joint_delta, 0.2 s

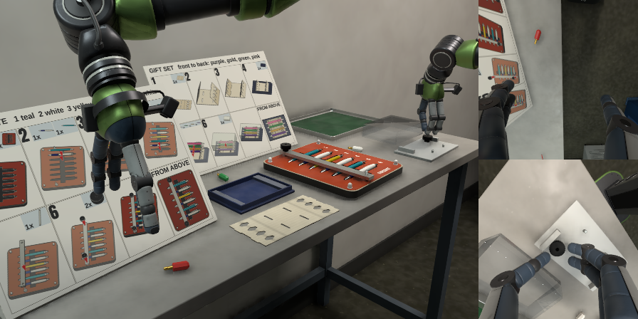R joints -10 -8 97 -26 -63 -132, 447 -192 50, -6 3 -100, -85 52 7, 26, tips 0 -20 144, 12 23 145, -12 22 145. L joints 71 53 28 -38 -94 -70, 223 842 187, -1 0 -100, -100 2 1, 126, tips 0 75 145, 12 -74 147, -12 -74 147. Torso joints 816. Base. Camera -320 1050 449, 76 -55 -34, -58 -81 -1

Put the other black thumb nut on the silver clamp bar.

R531482515634595232498t500499500i500499500m500499500 L500501499500500500500 B500500500
